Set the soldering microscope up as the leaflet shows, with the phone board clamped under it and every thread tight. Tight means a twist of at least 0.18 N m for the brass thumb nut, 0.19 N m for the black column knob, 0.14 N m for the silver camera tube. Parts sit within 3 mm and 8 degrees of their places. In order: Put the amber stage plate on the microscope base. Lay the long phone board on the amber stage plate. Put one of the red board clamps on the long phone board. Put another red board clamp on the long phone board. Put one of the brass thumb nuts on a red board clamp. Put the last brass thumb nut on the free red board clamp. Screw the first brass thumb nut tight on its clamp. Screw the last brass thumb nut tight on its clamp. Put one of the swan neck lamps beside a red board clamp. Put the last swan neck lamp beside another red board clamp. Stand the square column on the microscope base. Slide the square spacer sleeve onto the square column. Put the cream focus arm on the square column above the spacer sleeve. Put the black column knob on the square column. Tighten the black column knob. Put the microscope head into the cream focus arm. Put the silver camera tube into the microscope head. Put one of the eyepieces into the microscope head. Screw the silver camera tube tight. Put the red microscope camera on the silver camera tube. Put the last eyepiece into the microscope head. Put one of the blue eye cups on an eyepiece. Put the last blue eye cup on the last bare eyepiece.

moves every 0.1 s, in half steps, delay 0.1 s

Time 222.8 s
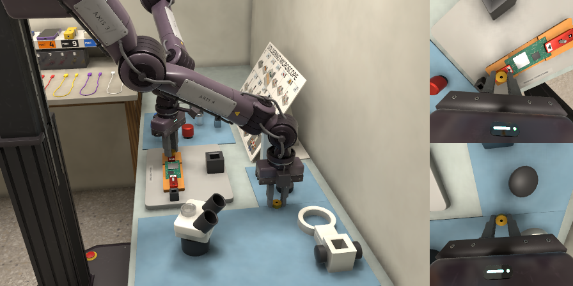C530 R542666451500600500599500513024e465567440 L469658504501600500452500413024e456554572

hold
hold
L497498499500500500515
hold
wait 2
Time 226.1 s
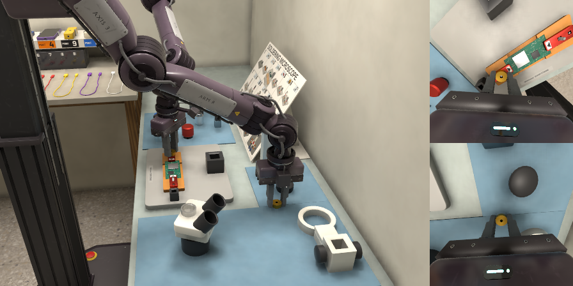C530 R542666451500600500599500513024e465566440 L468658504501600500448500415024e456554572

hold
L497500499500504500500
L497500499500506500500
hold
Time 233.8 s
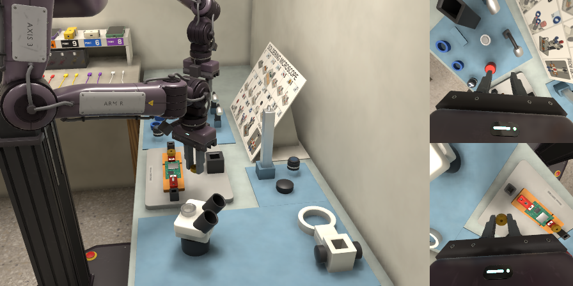C530 R487646462500600500417500556024e416574410 L492633552500600500590500456040e441535598

R477502508500466500500 L514498522500472500500
R478502510500464500500 L513496520500472500500
R478502510500464500500 L516496520500472500500
R478502510501466502500 L518498519500472500500
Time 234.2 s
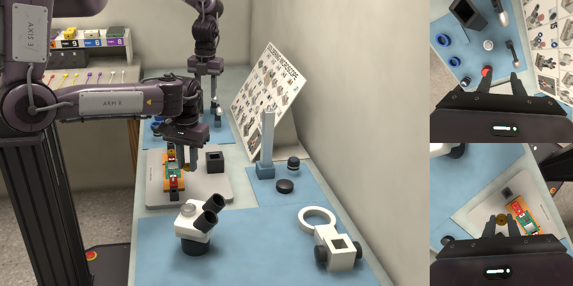C530 R483646465500600500406500535024e417574407 L496632557500600500596500474040e441535598

R478502510501466502500 L516498520500472500500
R478502510502466499500 L516498520502472499500
R478502510502466499500 L514496522502472499500
R477502508500466500500 L513496520500474500500
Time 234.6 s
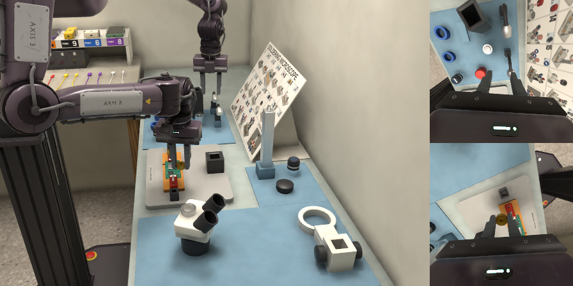C530 R478647467500600500400500508024e419573404 L500632562500600500600500495040e442535598

R477504508500466500500 L514498522500474500500
R481512508500474500500e525500488 L514504517500478500500
R484520506500484500500 L511508512500484500500
R489524505501490502500 L510512508502490499500
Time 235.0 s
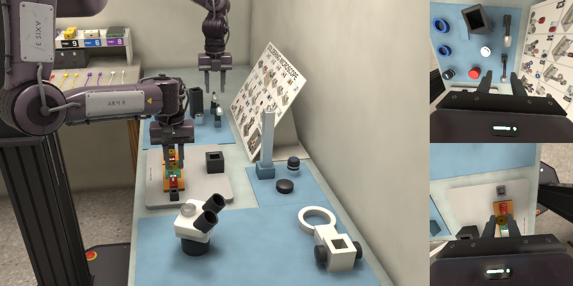C530 R474650469500600500401500488024e424573401 L503633566500600500599500512040e442536598

R492524503 L505514504
R494518502 L501510502
R496512501 L498504501
L499502498
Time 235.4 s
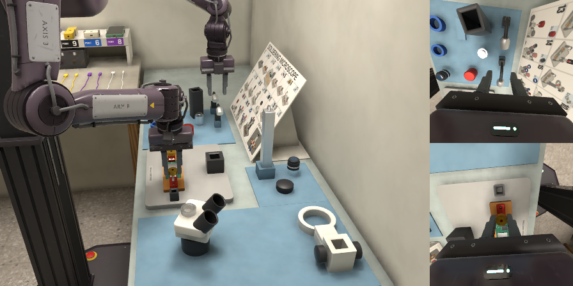C530 R473654470499600500401499487024e427573400 L504636567500600500599500514040e443537597

L499500498
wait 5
R498500497
hold
hold
hold
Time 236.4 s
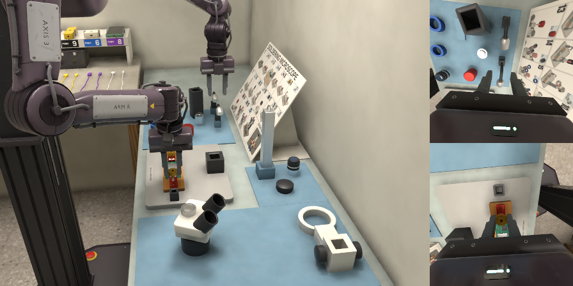C530 R473654470499600500401499487024e427573400 L504636567500600500599500514040e443537597

R499500498
R499502498
R501504497
R499504496
R498504497
R499504498
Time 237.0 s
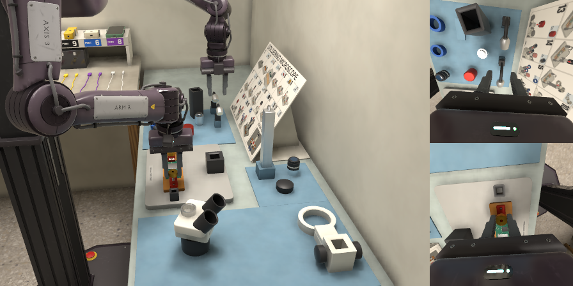C530 R473655470499600500401499487024e428573400 L504636567500600500599500514040e443537597

R499504498
R499504498
hold
R499504498
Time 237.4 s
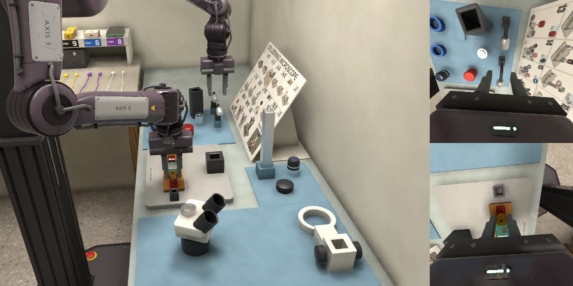C530 R473656470499600500401499487024e428573400 L504636567500600500599500514040e443537597

hold
R499504498499500498500
R499504498
R499504498
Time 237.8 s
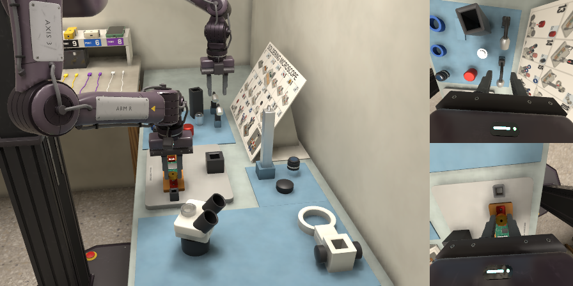C530 R473657470500600500401500487024e429573400 L504636567500600500599500514040e443537597

hold
hold
hold
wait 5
Re524498496
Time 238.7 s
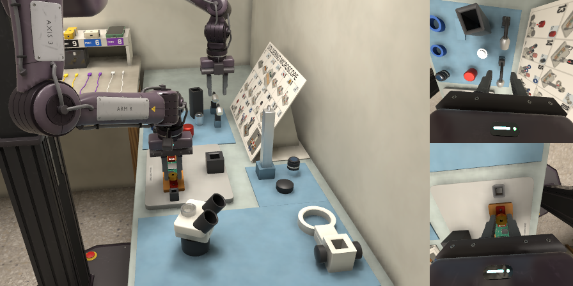C530 R473658470500600500401500487024e429573400 L504636567500600500599500514040e443537597

Re545496489
Re554492488
Re558490490
Re559488492
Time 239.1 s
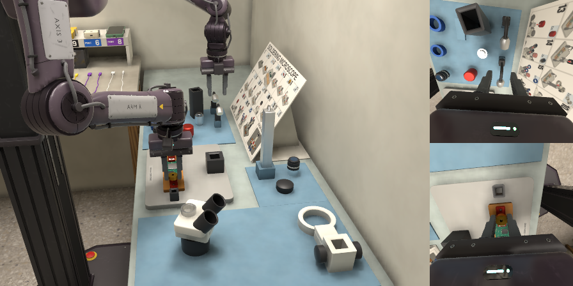C530 R473658470500600500401500487024e440571397 L504636567500600500599500514040e443537597

Re560486493
Re562482495
hold
Re516496499
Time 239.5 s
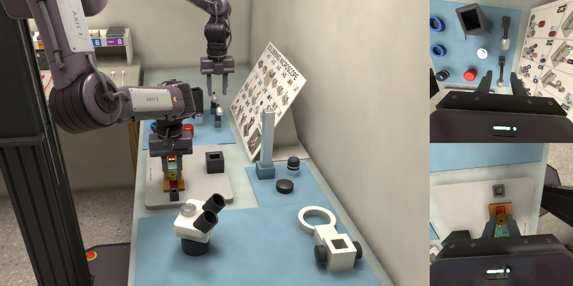C530 R473658470500600500401500487024e451568396 L504636567500600500599500514040e443537597

hold
hold
R501498497500500500504
hold
hold
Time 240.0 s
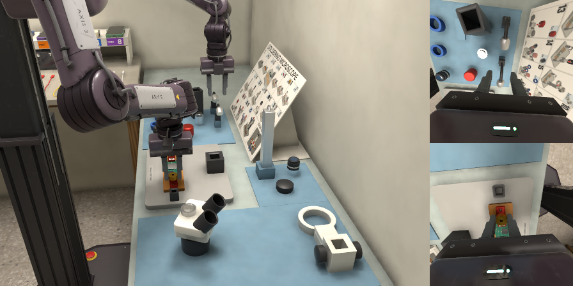C530 R473658470500600500401500487024e451568396 L504636567500600500599500514040e443537597

hold
R501500497
hold
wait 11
R501500497500504500500
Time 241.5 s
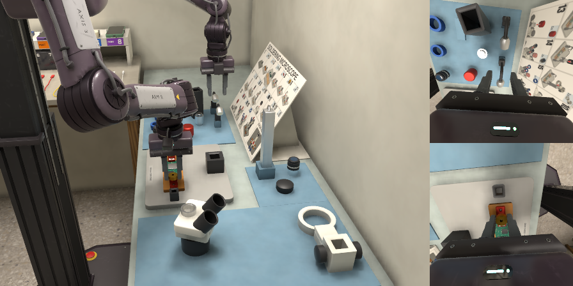C530 R473658470500600500401500487024e452568396 L504636567500600500599500514040e443537597

R501500497500514500500
R501500497500526500500
R501500497500530500500
R501500497500530500500
